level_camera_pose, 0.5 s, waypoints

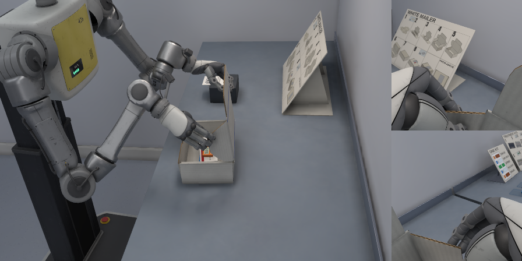R -29 786 1136, 66 71 25, 35 0 -94, 25, tips 15 30 134, 25 71 135, 7 72 135, -11 70 131. L 46 791 1409, 47 70 -53, -75 0 -66, 0, tips 17 -43 133, 22 -55 134, 6 -64 135, -11 -73 131. Base. Camera 988, -5 56 83, 100 8 0
R493697534566571525535500406025t500500500i500500500m500500500r500500500 L511698602547570447425500434000t500500500i500500500m500500500r500500500 B500500500

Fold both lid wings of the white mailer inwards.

R500697536562571534549499413024m500499500 L511698602547571447425500434000t502472487i499517492m500508497r500502500
